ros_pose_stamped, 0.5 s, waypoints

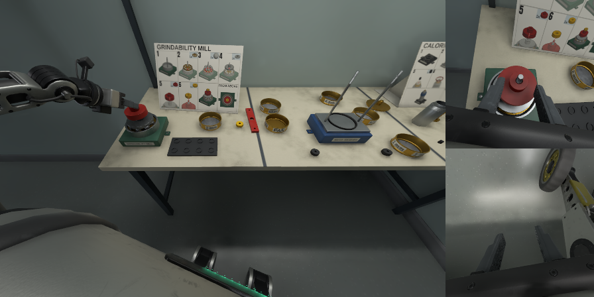R 94 -328 488, 18 11 -98, -50 87 0, 50. L 446 506 967, 71 8 -70, 12 -99 0, 49. Base. Camera 113 25 1273, 61 21 -76, 33 -94 0
right_pose: {position: {x: 0.0938, y: -0.3276, z: 0.4876}, orientation: {x: -0.258, y: 0.961, z: 0.028, w: 0.101}}
right_gripper: {position: 0.0501}
left_pose: {position: {x: 0.4458, y: 0.5056, z: 0.9669}, orientation: {x: -0.920, y: -0.055, z: -0.387, w: 0.021}}
left_gripper: {position: 0.0494}
base: {forward: 0.0000, left: 0.0000, turn_left: 0.000}

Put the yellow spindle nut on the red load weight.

right_pose: {position: {x: 0.0939, y: -0.3276, z: 0.4876}, orientation: {x: -0.258, y: 0.961, z: 0.028, w: 0.101}}
left_pose: {position: {x: 0.4396, y: 0.4406, z: 0.9725}, orientation: {x: -0.921, y: -0.010, z: -0.388, w: 0.002}}
left_gripper: {position: 0.0544}
base: {forward: -0.0001, left: 0.0000, turn_left: 0.000}
